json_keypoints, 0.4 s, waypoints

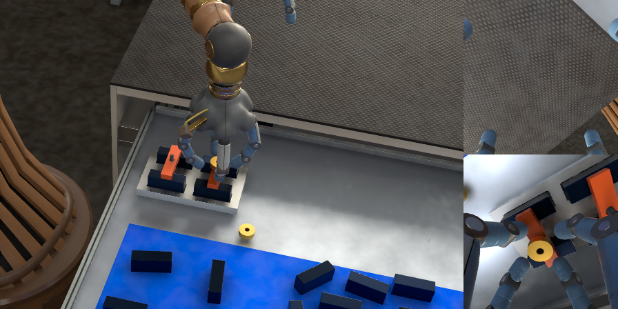R 735 -186 82, 0 0 -100, -42 91 0, 51, tips 0 -35 179, 36 0 179, 0 36 179, -36 1 178. L 670 94 276, 0 0 -100, 0 -100 0, 195, tips 0 110 179, 110 0 179, 0 -110 179, -110 0 179. Camera 1051 -1281 1147, -19 71 -68, 94 33 8
{"right": {"points": [734.1, -186.7, 201.8, 749.6, -218.7, 81.8, 719.5, -153.9, 81.9], "thumb": [0.0, -35.4, 178.8], "index": [35.8, 0.1, 179.0], "middle": [0.5, 35.6, 178.7], "ring": [-35.5, 0.6, 178.4]}, "left": {"points": [670.7, 94.1, 395.8, 670.4, -13.6, 275.8, 670.4, 201.8, 275.8], "thumb": [0.0, 109.8, 178.8], "index": [109.8, 0.0, 178.8], "middle": [0.0, -109.8, 178.8], "ring": [-109.8, 0.0, 178.8]}}

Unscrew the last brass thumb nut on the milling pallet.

{"right": {"points": [734.1, -185.1, 201.7, 723.2, -219.1, 81.7, 745.7, -151.4, 81.6], "thumb": [0.0, -35.1, 178.8], "index": [35.6, -0.6, 178.4], "middle": [0.4, 35.6, 178.7], "ring": [-35.8, 0.6, 178.5]}, "left": {"points": [670.9, 93.8, 396.2, 670.8, -13.7, 276.0, 670.7, 201.7, 276.4]}}
